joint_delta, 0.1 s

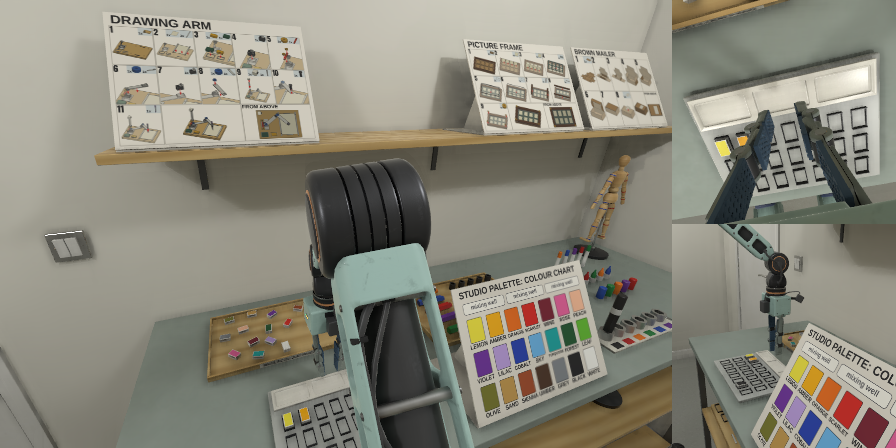R joints -4 27 -12 104 7 50 -14, 504 -49 91, -1 -1 -100, 4 -100 1, 29. Torso joints 343. Base. Camera 8 105 666, 87 -30 -39, -33 -95 0

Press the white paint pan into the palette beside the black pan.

R482553504410505533518500
